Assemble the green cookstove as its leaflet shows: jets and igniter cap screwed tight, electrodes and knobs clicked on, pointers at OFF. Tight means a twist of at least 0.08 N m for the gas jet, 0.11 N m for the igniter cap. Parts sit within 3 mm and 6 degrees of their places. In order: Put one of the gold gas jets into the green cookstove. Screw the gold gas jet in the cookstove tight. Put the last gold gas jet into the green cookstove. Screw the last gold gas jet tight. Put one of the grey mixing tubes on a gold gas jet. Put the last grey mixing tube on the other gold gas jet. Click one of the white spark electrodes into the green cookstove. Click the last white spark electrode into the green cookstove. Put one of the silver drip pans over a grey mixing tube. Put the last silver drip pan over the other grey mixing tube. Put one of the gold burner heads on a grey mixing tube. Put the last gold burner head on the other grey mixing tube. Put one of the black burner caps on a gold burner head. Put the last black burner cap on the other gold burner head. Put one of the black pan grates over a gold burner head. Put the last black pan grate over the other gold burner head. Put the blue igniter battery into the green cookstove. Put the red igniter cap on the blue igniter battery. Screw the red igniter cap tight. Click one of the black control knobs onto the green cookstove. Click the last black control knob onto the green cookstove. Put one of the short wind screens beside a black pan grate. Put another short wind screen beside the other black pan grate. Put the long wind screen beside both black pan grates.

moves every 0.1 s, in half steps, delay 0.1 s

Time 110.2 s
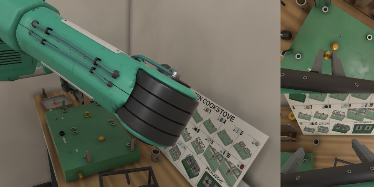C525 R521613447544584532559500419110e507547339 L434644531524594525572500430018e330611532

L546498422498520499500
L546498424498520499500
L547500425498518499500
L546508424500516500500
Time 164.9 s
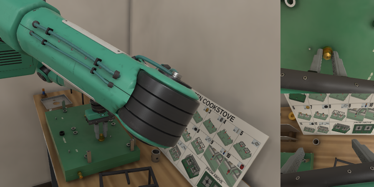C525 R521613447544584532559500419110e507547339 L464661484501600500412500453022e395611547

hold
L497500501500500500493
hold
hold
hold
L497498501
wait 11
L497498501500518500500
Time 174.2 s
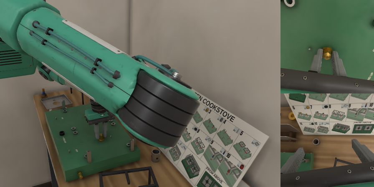C525 R521613447544584532559500419110e507547339 L463661484500600499412500453022e396609549

hold
L497500501500500500493
hold
hold
hold
hold
hold
hold
L497498501
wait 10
L498498499501518498500
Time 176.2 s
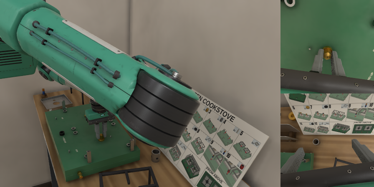C525 R521613447544584532559500419110e507547339 L463661484500600500412500453018e396609549

L498498499501550498500
L498498499500572500500
L498498499500576500500
L498498499500576500500
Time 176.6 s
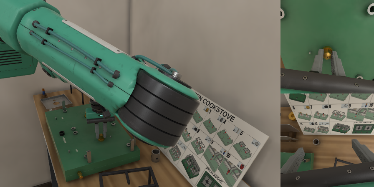C525 R521613447544584532559500419110e507547339 L463661484500600500401500484018e401606553

L497498501501578498500
L497498501499578497500
L497498501500578500500
L497498501500576500500
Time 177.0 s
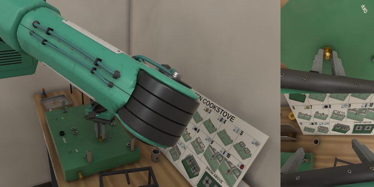C525 R521613447544584532559500419110e507547339 L463661484501600499409501542018e408599559

L498498499501576498500
L498498499501578498500
L498498499498578499500
L497498501500578500500
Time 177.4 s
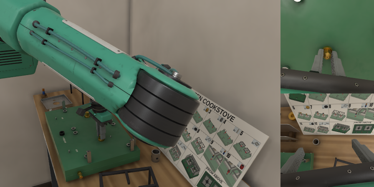C525 R521613447544584532559500419110e507547339 L463661484501600499448501585018e416592563

L497498501501578498500
L497498501500578500500
L497498501500576500500
L497498501499578497500
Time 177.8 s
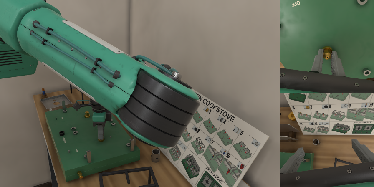C525 R521613447544584532559500419110e507547339 L463661484500600499506501600018e423584565

L497498501501578498500
L496498500500576500500
L496498500500578500500
L496498500500578500500
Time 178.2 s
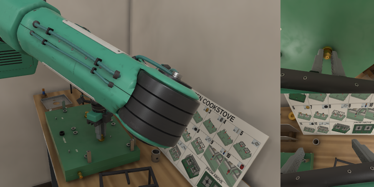C525 R521613447544584532559500419110e507547339 L463661484500600499561501580018e430576566

L497498501500560500500
L497498501500528500500
hold
hold
